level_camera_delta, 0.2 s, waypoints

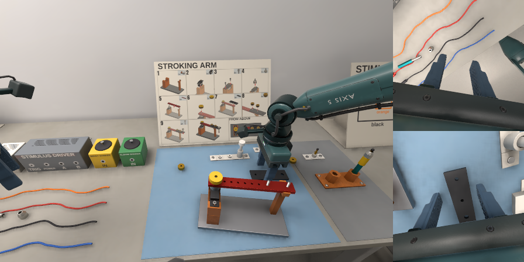R 205 423 360, 0 100 -1, -1 1 100, 58. L -338 259 214, 1 100 1, 68 0 -74, 40. Base. Head -6 37. Camera 1302, 0 60 80, 100 0 0

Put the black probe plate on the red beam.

R501513502 L500500501500500500500 B500500500 E500500
